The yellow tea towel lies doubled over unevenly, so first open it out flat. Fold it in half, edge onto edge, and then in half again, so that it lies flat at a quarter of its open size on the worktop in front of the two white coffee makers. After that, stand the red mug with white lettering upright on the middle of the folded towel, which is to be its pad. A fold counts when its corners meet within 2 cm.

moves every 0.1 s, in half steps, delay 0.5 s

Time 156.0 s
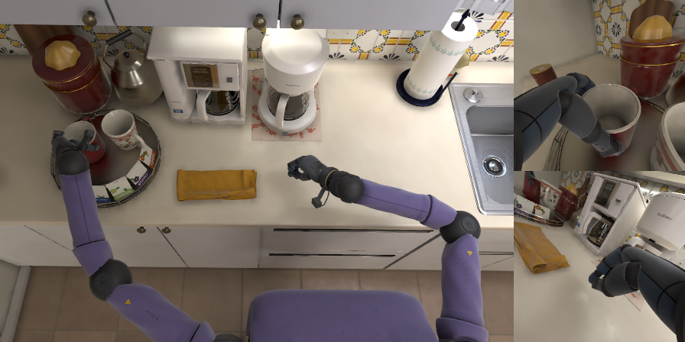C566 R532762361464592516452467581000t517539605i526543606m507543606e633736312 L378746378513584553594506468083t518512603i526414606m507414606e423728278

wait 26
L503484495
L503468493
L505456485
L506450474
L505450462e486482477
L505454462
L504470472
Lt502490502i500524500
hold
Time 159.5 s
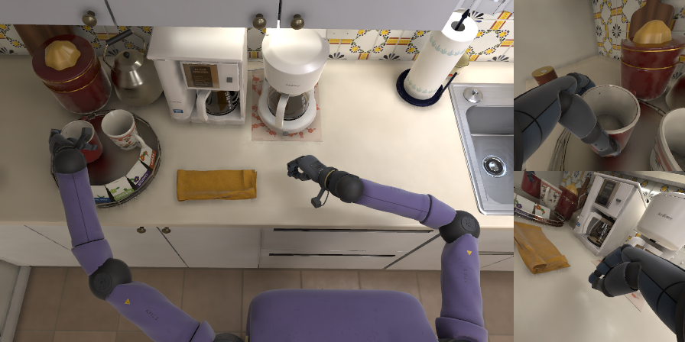C566 R532762361464592516452467581000t517539605i526543606m507543606e633736312 L378741377513584553594506468083t515512603i526413607m507413607e423727278

hold
hold
hold
L503492495
Lt503490502
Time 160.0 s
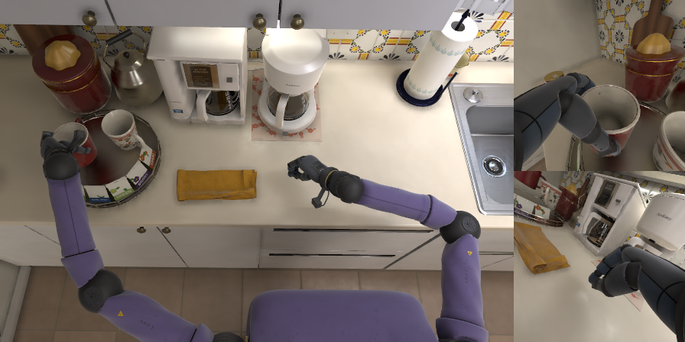C566 R532762361464592516452467581000t517539605i526543606m507543606e633736312 L378734370513584553595506468083t514512603i526413607m507413607e419724272

hold
hold
hold
hold
hold
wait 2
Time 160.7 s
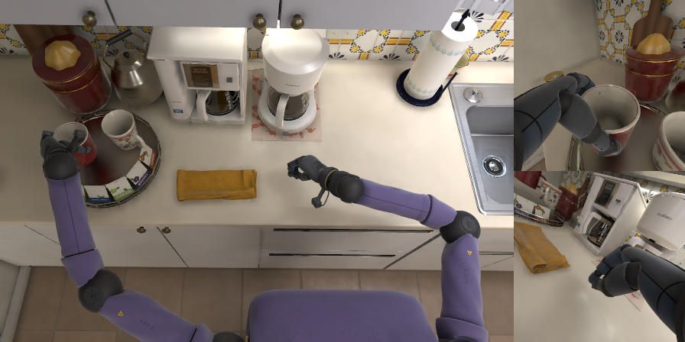C566 R532762361464592516452467581000t517539605i526543606m507543606e633736312 L378733371513584553594506468083t516511603i526413607m507413607e419724272

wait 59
L507480461506500499500
L511466425509500496500
L509460406511500495500
L516464410512500497500
L541472422510504498500
L570478438507510496500
L591486460503516497500
L604494478500516500500
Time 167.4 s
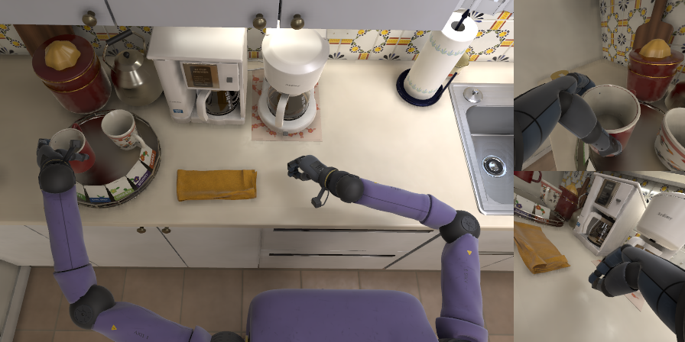C566 R532762361464592516452467581000t517539605i526543606m507543606e633736312 L379729361514582556595506468083t516512603i526413607m507414607e415726263

L613500490500516500500
L616500493500518500500
L612502496500518498500
L609506499500516498500
L608512505500516500500
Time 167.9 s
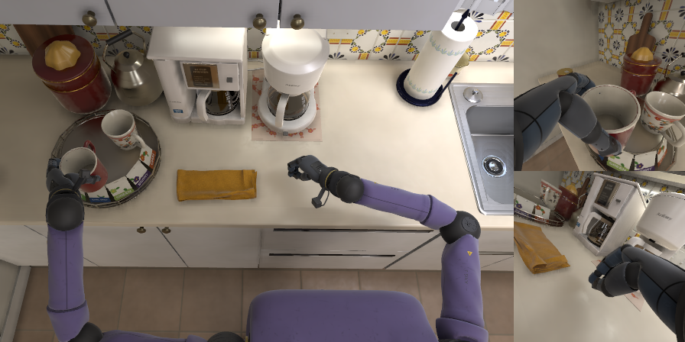C566 R532762361464592516452467581000t517539605i526543606m507543606e633736312 L395725345520577560592506461083t516512603i526414607m507414607e411732245

L606518512500518500500
L601528519500518500500
Re500502500 L596536523500516500500e506488535
L595538527500516500500
L597534528502518500500
